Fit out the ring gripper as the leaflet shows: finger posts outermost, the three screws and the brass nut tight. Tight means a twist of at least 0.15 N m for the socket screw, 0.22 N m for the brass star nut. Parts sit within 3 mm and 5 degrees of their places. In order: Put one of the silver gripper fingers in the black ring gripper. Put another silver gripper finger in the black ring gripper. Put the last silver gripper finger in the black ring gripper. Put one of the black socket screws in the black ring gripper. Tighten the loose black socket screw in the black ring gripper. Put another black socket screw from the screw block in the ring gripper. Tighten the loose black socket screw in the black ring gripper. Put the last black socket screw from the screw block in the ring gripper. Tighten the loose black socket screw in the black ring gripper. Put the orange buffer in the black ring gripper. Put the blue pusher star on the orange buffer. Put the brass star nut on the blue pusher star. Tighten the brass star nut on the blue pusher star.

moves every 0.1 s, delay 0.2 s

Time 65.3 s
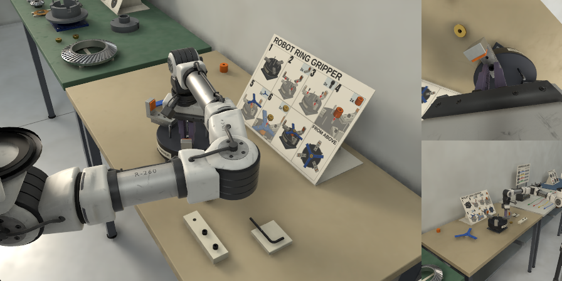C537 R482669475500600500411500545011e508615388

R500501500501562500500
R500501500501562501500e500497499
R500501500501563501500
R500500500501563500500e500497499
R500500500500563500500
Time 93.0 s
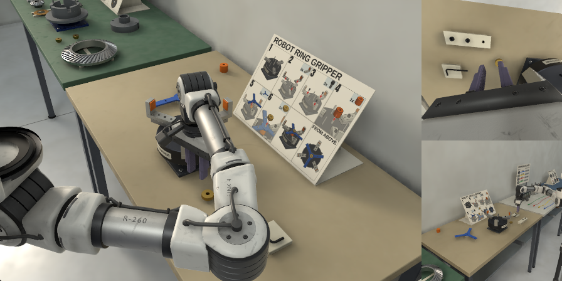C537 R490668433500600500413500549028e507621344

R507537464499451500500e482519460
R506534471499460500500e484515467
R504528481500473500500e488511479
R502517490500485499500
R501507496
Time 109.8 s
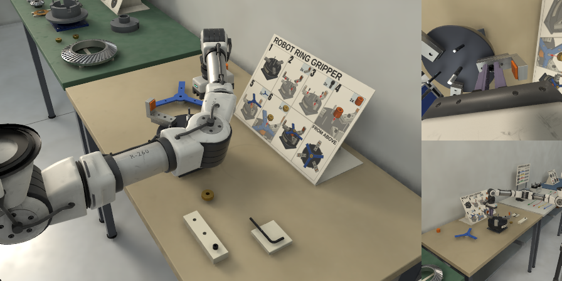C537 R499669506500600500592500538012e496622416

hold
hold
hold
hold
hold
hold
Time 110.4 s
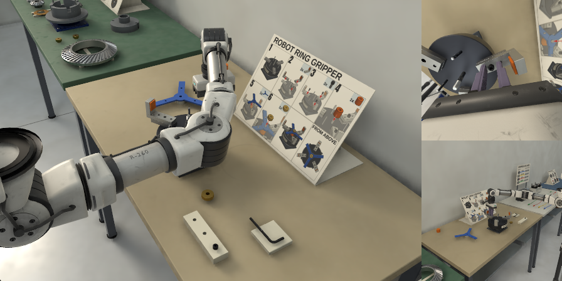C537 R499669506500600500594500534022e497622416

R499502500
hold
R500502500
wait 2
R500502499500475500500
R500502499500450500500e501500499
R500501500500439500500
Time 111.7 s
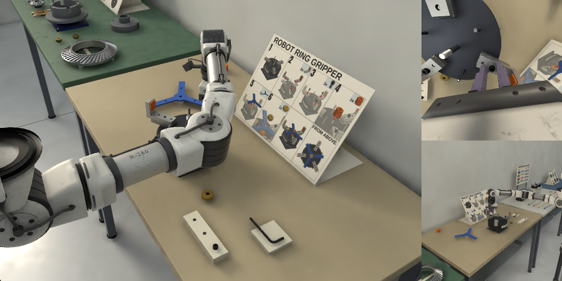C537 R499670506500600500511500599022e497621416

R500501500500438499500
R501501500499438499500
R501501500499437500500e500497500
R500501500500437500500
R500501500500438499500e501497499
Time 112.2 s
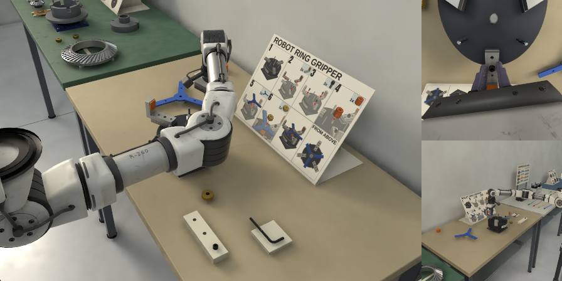C537 R499670506500600500415500553022e497620416

R500501501500438499500
R500501501500437499500e501498500
R500501500500437500500
R501501499500437499500e501498500
R501501500500437499500
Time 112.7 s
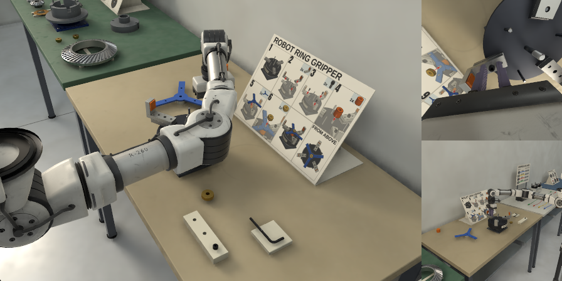C537 R499670506500600500415500447022e497619416

R501501500500437499500
R500501500499438499500e500498501
R501501500500438499500
R501501500500437499500
R500501500500437499500
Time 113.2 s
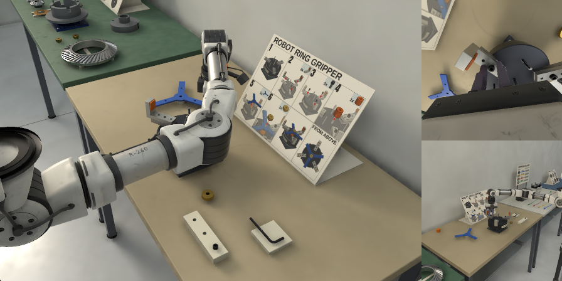C537 R499670506499600500500500400022e497619416

R500501501500437499500
R501501500500438500500
R500501500500442500478
R500501500500462500500
hold
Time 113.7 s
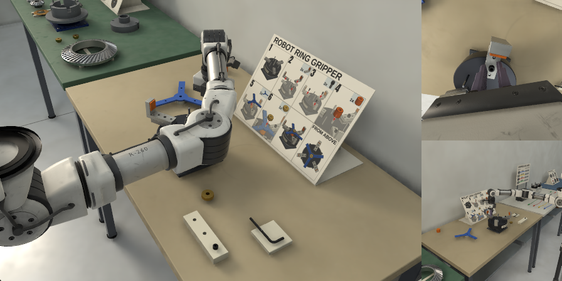C537 R499670506500600500594500466022e497620416

hold
R501501500500500499500
hold
R500501500500504500500
R500501500500525500500
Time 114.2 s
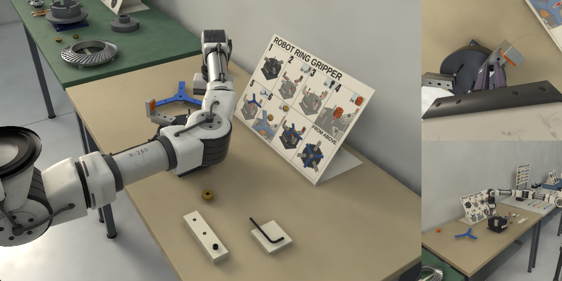C537 R499670506500600500599500489012e497620416

R500501500500548500500
R500501500500560500500
R501501500500563500500
R501501500501563501500
R501501500501563500500
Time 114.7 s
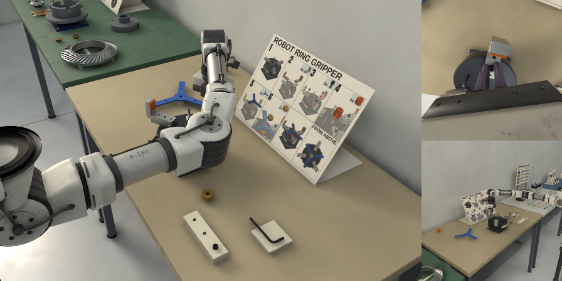C537 R499670506500600500571500430012e496623416

R501501500500562500500e503480497
R500501500500563501500
R501501500500563501500e502489499
R500501500500563501500
R500501500500563500500e501500500
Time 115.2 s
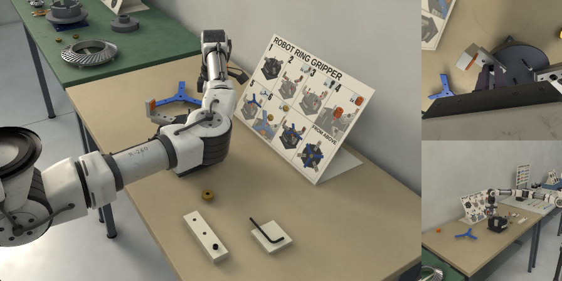C537 R499670506500600500467500406012e497619416

R500501500500563500500
R500501500500562501500e500502500
R500501500501562501500
R500501500501563501500e501501500
R501501500500563501500
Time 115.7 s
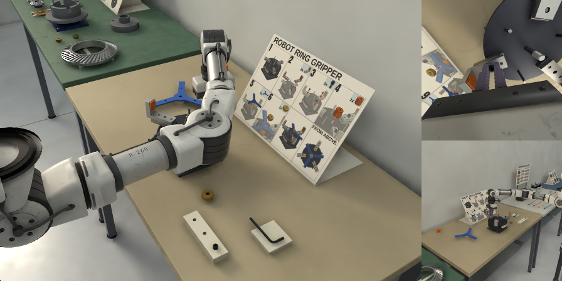C537 R499670506500600500403500477012e497620416

R501501500500563500500e500499500
R501501500500563500500
R501501500501562500500
R501501500501562500500e501502499
R501501500501563501500
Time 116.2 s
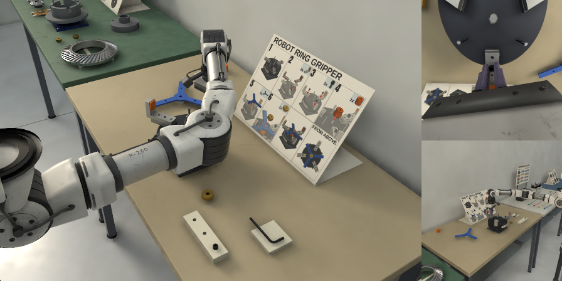C537 R499670506500600500447500585012e497621416

R501501500501563501500
R501501500500563500500e499502500
R501501500500563500500
R501501500500563500500e500501500
R501501499500558500515
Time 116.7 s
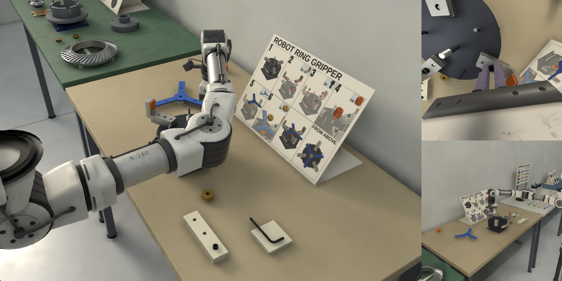C537 R499670506500600500553500585011e497622416

R501501499500537500510
hold
R501501500500502500500
R499501500
hold
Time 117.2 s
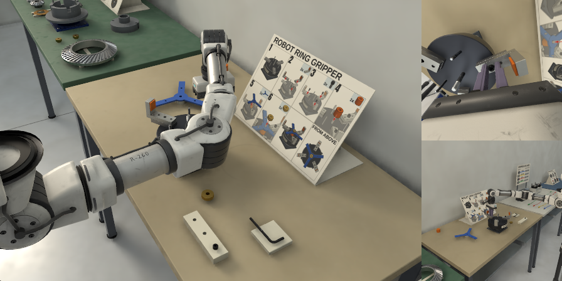C537 R499670506500600500594500534026e497623416

hold
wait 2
R499501501500475500500
R499501501500450500500e500499500
R500501500500437499500
R501501500500437499500e501497498
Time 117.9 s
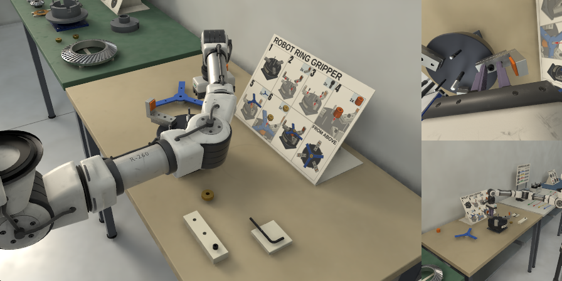C537 R499670506500600500584500554022e497623416

R500501500500437500500
R501501500500437500500e501495499
R501501500500437499500
R501501500500438499500
R500501500500438499500e501498500
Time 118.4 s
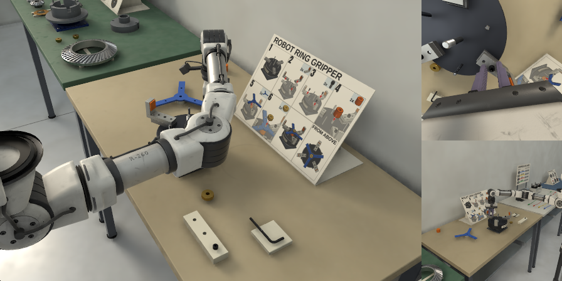C537 R499670506500600500487500599021e497621416

R501501500500437499500
R501501500500437499500
R500501500499437500500e500499501
R500501501499438499500
R500501501500438499500e501497500
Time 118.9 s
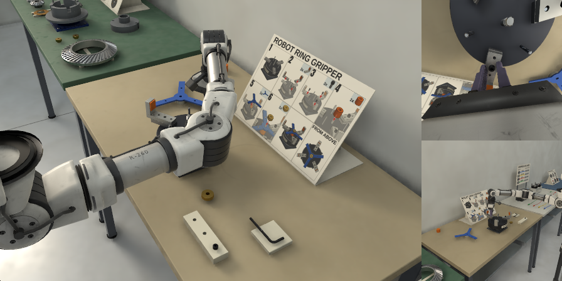C537 R499670506500600501409500542021e497621415

R500501500500437500500
R501501499500437500500
R501501500500437499500
R501501500500437499500
R500501500500438499500
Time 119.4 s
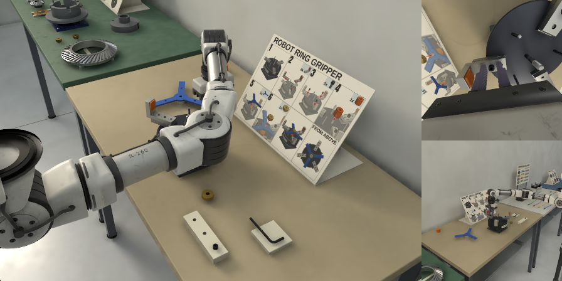C537 R499670506499600500430500429022e497621416

R500501500500438499500
R500501500500437499500
R500501500500437499500
R501501500500437500500
R501501500500438500500
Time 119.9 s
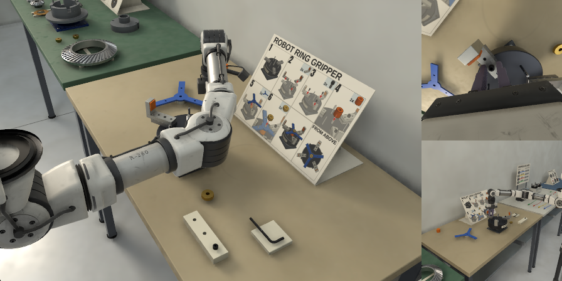C537 R499670506500600500534500406021e497622416

R501501501500438499500
R500501501500441499479
R500501501500462499500
R500501500500485500500
hold
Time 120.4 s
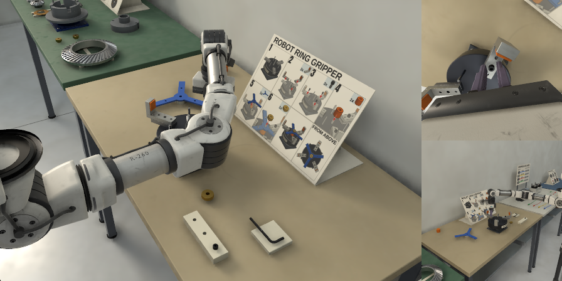C537 R499670506500600500599500484022e497623416

hold
hold
R500501499499504499500
R500501499500525500500
R500501499500548500500
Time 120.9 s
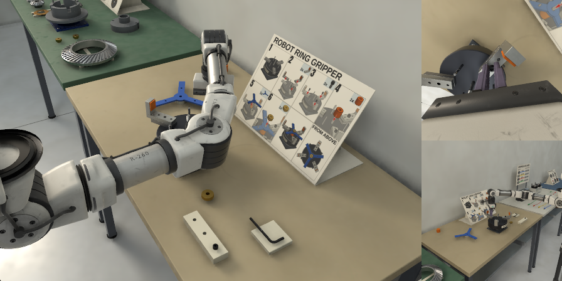C537 R499670506500600500599500490012e497623416

R500501499500561501500
R500501499500564501500
R500501500500564501500
R500501500500564501500
R499501500500564501500
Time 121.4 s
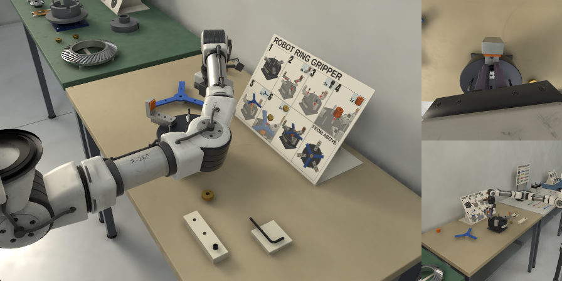C537 R499670506500600500555500416012e496626417

R500501500500563501500
R500501500500563501500e506468494
R500501500500563500500e506464492
R500501500500564500500
R499501500500564501500e501500500
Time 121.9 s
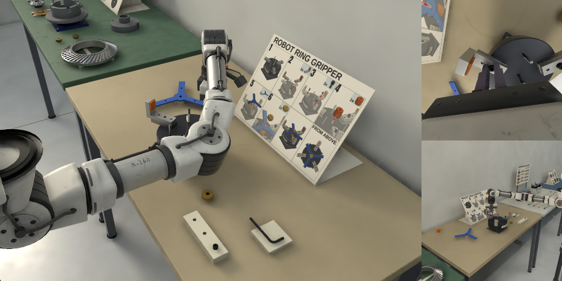C537 R499670506500600500449500414012e497620416

R499501501501564501500
R500501501501563500500e501501500
R500501501501563500500
R500501501501563501500e501501499
R500501501501563501500
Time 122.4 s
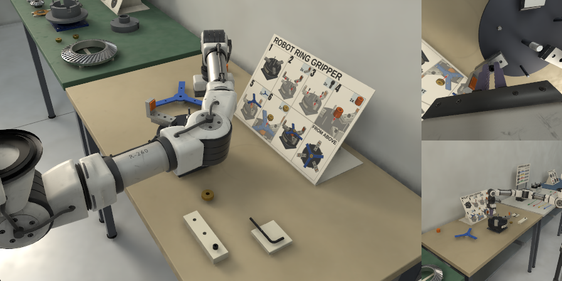C537 R499670506500600500400500509012e497621416

R501501501501563500500e500502501
R501501501500563500500
R501501501501563501500e501500500
R501501501501564500500
R501501500501564500500
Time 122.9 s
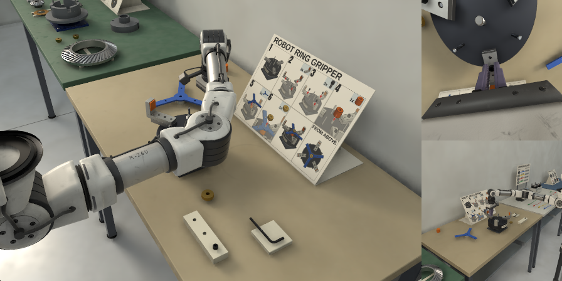C537 R499670506500600499465501594012e497621416

R501501500500563500500e500502499
R501501500501563501500
R501501500500563500500
R501501500500559500514e499502500
R501501499500537500510
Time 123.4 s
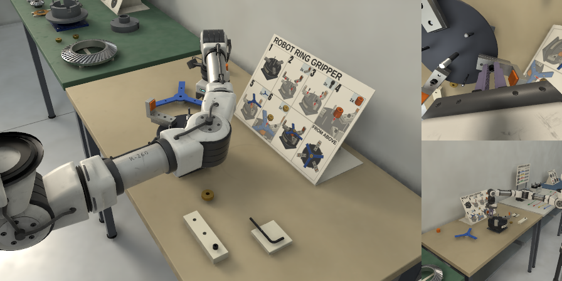C537 R499670506500600500569500572012e497623416

R500501499500514500500
hold
hold
hold
hold
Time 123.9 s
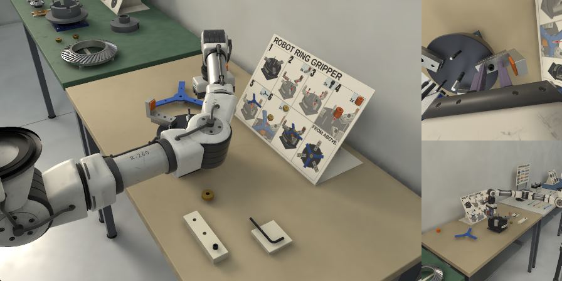C537 R499670506500600500594500535022e497623416

R500501501
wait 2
R500501501500475500500
R500501501500450500500
R500501500500438500500e501497498
R500501500500438499500
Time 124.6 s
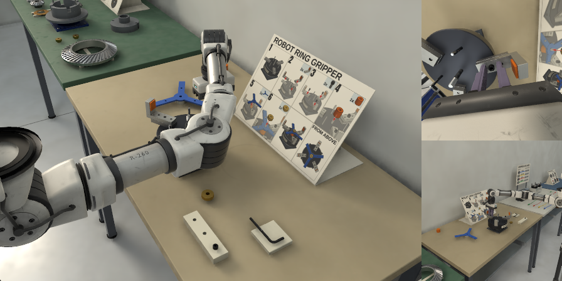C537 R499670506500600499584500555022e496623416

R501501500500438499500e501496499
R501501500500438500500
R501501500500438500500e501497498
R501501500500438499500
R501501500500437499500e501495498
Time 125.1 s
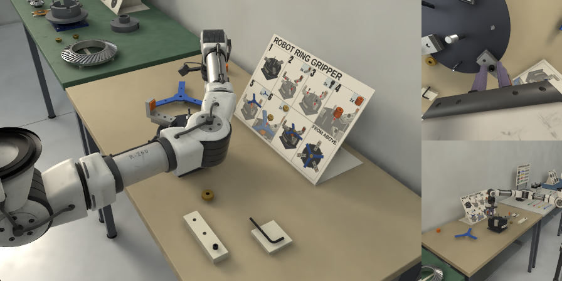C537 R499670506500600500477500597021e497621416

R500501500500437500500
R501501500500438500500
R501501500500438499500
R501501500500438499500
R500501501500438499500
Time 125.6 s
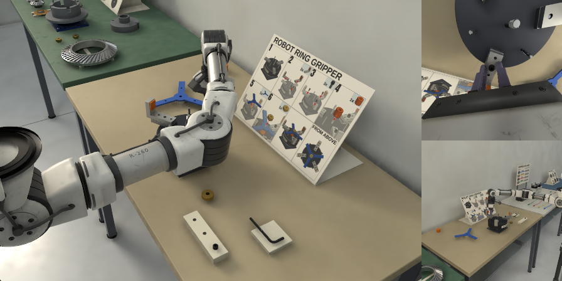C537 R499670506500600500402500522022e497621416

R500501500499438499500e500493500
R501501500499438499500
R501501499500438499500
R500501500500441500478e501498498
R501501500500462500500
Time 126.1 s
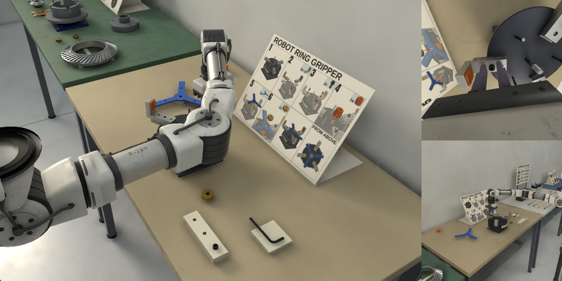C537 R499670506500600500437500422022e497620416

R501501500500485500500
hold
hold
hold
R500501500500504500500
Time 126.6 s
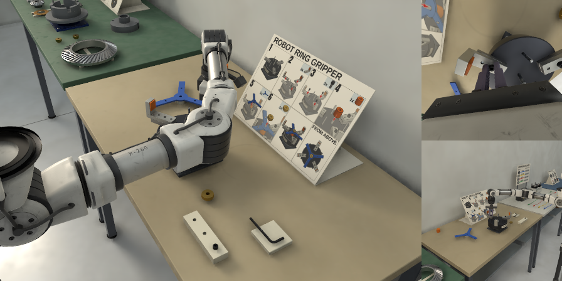C537 R499670506500600500467500406012e497619416

R500501500500523500500
R500501500500544500500e501500500
R500501500500555500500
R500501500500558500500
R500501501501558500500e501501499
R500501501501558501500
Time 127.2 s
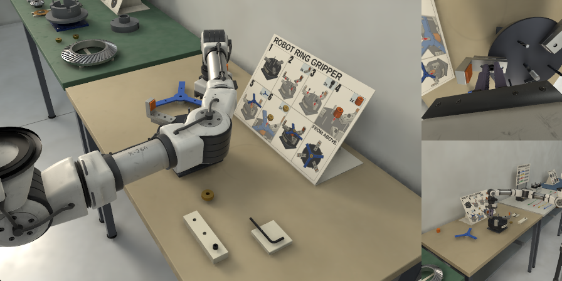C537 R499670506500600500419500441012e497620416

R500501501501558501500
R500501501500557500500e500500500
R500501501500557500500
R501501501501557500500
R501501501501558500500e500504500
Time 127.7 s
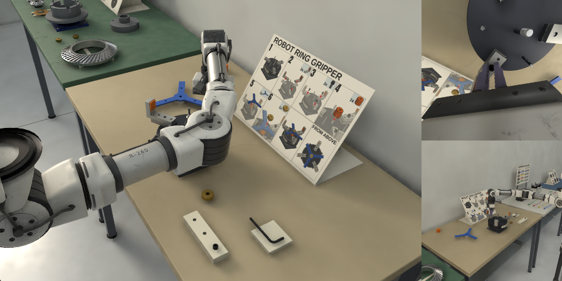C537 R499670506500600500408500539012e497620416

R501501501501558500500
R501501501501558500500e500501501
R500501500501558501500
R500501500500558501500e500500499
R500501500500557501500
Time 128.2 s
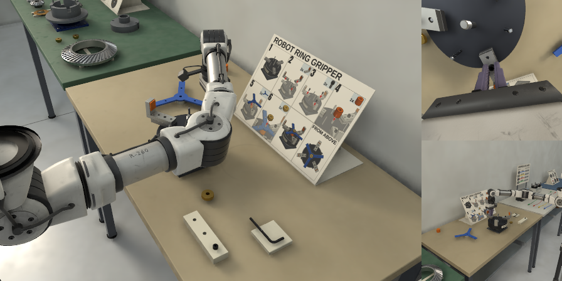C537 R499670506500600500485500599012e497621416

R500501500500557500500
R499501500500557500500e500503499
R499501501500558500500
R500501501500554500500
R500501501501535500500
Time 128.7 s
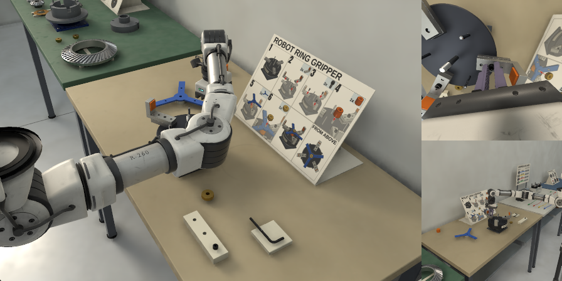C537 R499670506500600500576500565012e497622416

R500501500501514500500
hold
hold
R500501501500500500514
R500501501500500500509
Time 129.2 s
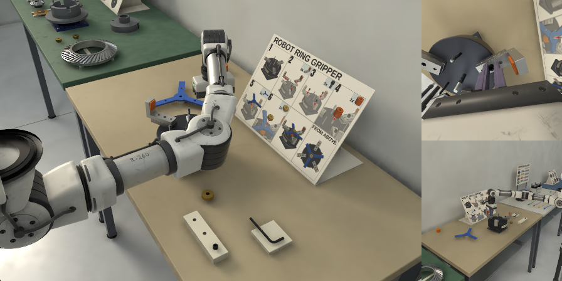C537 R499670506500600500596500529011e497624416

hold
hold
R500499500
R500490500
R500478499
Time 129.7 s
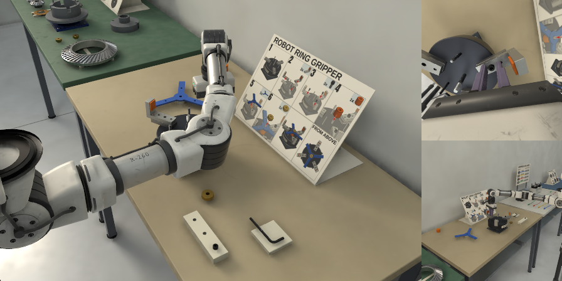C537 R499670506500600500596500528020e496624416

R499465495500496500500
R499461488500491500500
R500473472500482500500e514485475
R501491456500474500508e522488456
R501504446499469500500e524493446
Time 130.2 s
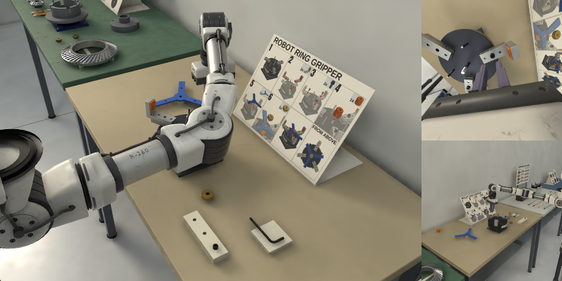C537 R499655501500600500591500541020e499617412

R501509445499467500500e520492443
R500512446499467500500e516497443
R500516446499467500500e512506445
R500515447499467501500e508510448
R500517446499468501500e506514448
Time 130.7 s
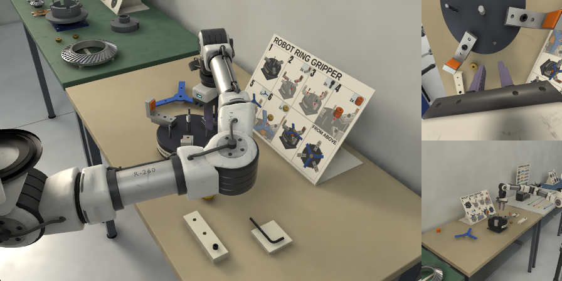C537 R500659473501600501555499584028e509615384

R500517447499468500500e503516449
R500517447499468500500
R500520447499468500500e495514447
R501519448499468500500
R500520448499469500500
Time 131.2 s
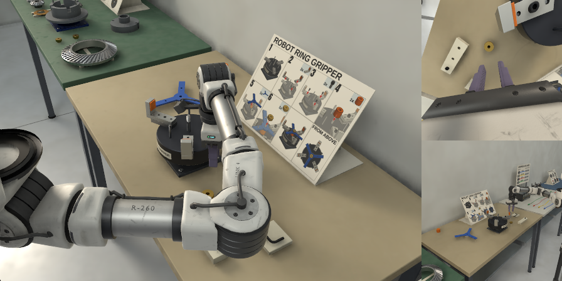C537 R500668446501600501500499600028e510622356

R500520449499469501500
R500521449499469501500e480511448
R500522450499469500500
R500522453499471500500
R500522458499475500500
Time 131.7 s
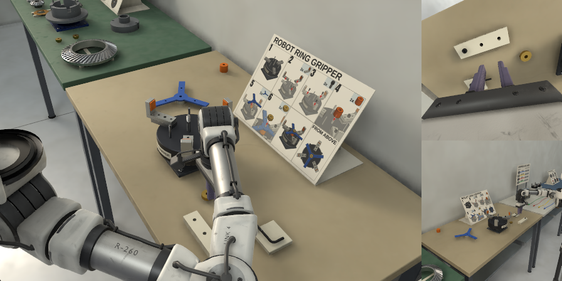C537 R500678420500600501447499585028e501629329

R501519469499481500500
R500516480499488500500
R500509490499494500500
R500503497
hold
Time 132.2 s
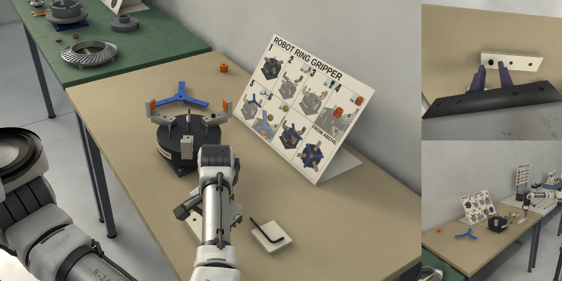C537 R500687405500600500424500565028e492633315

hold
hold
hold
R501498500
hold
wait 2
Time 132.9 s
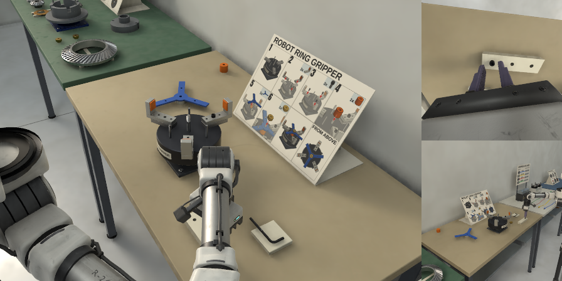C537 R501687405500600500424500565028e492633315

R500506501
R500512501
R500514501
R500512500
hold
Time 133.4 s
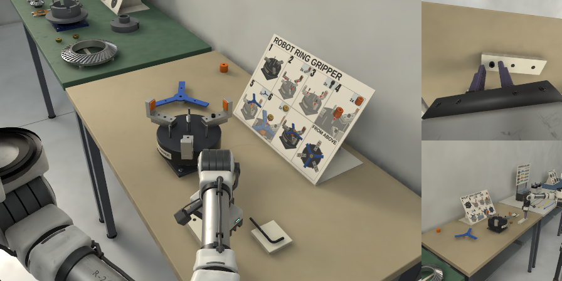C537 R501690406500600500424500565028e492634315

R500502499
R500500500
R500500500500500500472
hold
hold
hold
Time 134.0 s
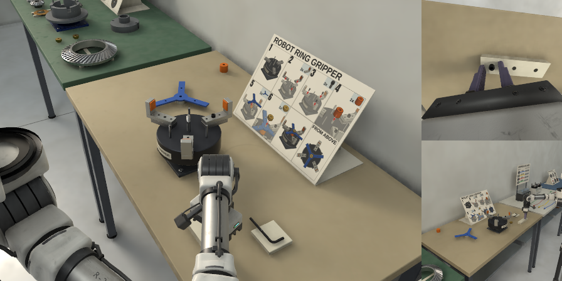C537 R501692406500600500424500565028e491636315

hold
hold
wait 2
R500489500e502493499
R500478501e504486500
R498469504500496500500
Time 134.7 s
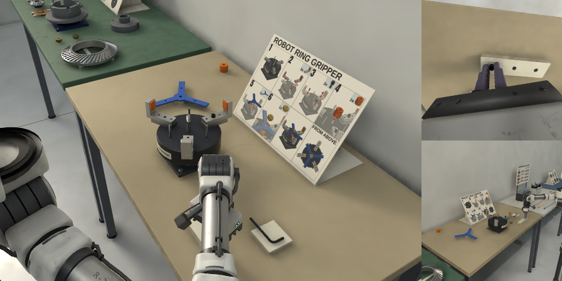C537 R501691406500600500424500565012e491635315

R497468506500493500500
R498479505
hold
hold
R500500500
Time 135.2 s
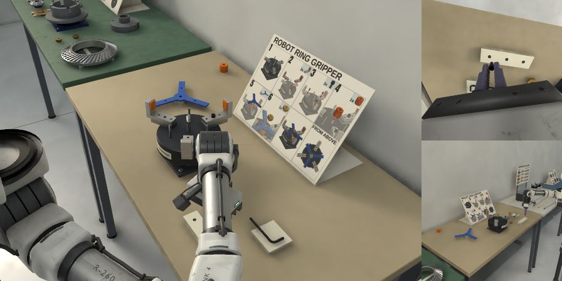C537 R500679407500600500420500560012e494629317

R499498501500498500500
R497486509500490500500
R494474518500480500500
R489466529500468500500e519480529
R486465537500458500500
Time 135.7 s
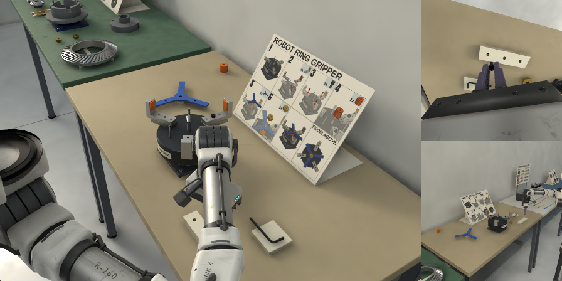C537 R499674411500600500412500548012e497626320

R484467543499451500500e522463546
R484472546499448500500e520468549
R483475548500447500500e517481552
R483479548501446501500e513488551
R483483547500446501500e508479550
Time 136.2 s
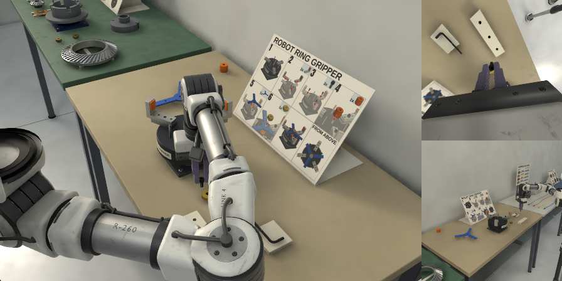C537 R492659430500600499403500474012e505614339

R483484547500446500500e505481551
R482486547500446499500e503491554
R482489547501446500500e501500553
R483491547501446500500e498502552
R484493547500446500500e493489549
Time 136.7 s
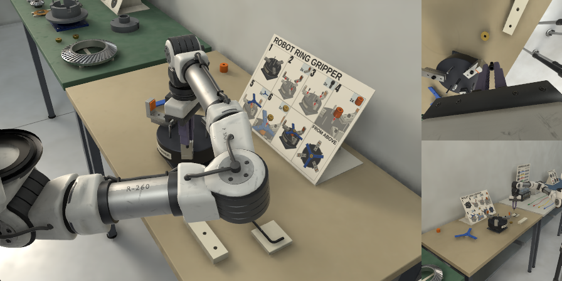C537 R481650457500600499476499403012e509606372

R483495547500446500500e490487547
R483496547501447500500e488494548
R483500547501447500500e487504548
R484503547501446499500e485507547
R484508547501446499500e483509545
